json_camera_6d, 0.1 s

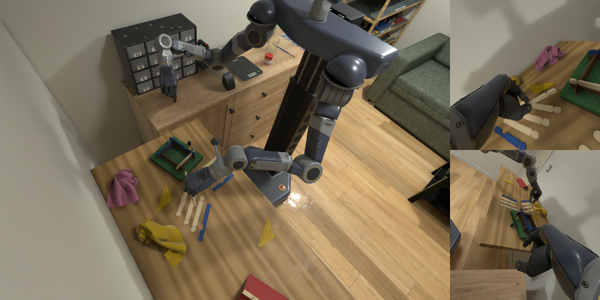R -242 -252 1097, -4 69 72, 24 71 -67, 21, tips 15 22 124, 15 72 126, 6 43 74, -10 40 66, -21 39 60. L -135 147 893, -35 56 75, 85 -16 51, 0, tips 15 -37 124, 17 -53 126, 6 -43 70, -10 -41 63, -21 -39 57. Base. Camera 904, 8 -57 -82
{"right": {"position": [-0.242, -0.252, 1.097], "rotation": [0.970, -0.147, 0.195, 0.241, 0.705, -0.667], "gripper": 0.021, "thumb": [0.015, 0.022, 0.124], "index": [0.015, 0.072, 0.126], "middle": [0.006, 0.043, 0.074], "ring": [-0.010, 0.040, 0.066], "little": [-0.021, 0.039, 0.060]}, "left": {"position": [-0.135, 0.147, 0.893], "rotation": [-0.401, -0.817, 0.415, 0.846, -0.156, 0.510], "gripper": 0.000, "thumb": [0.015, -0.037, 0.124], "index": [0.017, -0.053, 0.126], "middle": [0.006, -0.043, 0.070], "ring": [-0.010, -0.041, 0.063], "little": [-0.021, -0.039, 0.057]}, "base": [0.000, 0.000, 0.000]}

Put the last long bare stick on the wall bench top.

{"right": {"position": [-0.242, -0.252, 1.097], "rotation": [0.970, -0.147, 0.196, 0.241, 0.706, -0.665], "gripper": 0.021, "thumb": [0.015, 0.022, 0.124], "index": [0.015, 0.072, 0.126], "middle": [0.006, 0.043, 0.074], "ring": [-0.010, 0.040, 0.066], "little": [-0.021, 0.039, 0.060]}, "left": {"position": [-0.108, 0.188, 0.877], "rotation": [-0.265, -0.851, 0.454, 0.871, -0.010, 0.490], "gripper": 0.000, "thumb": [0.016, -0.040, 0.124], "index": [0.017, -0.050, 0.125], "middle": [0.006, -0.043, 0.071], "ring": [-0.010, -0.041, 0.062], "little": [-0.021, -0.039, 0.057]}, "base": [0.000, 0.000, 0.000]}
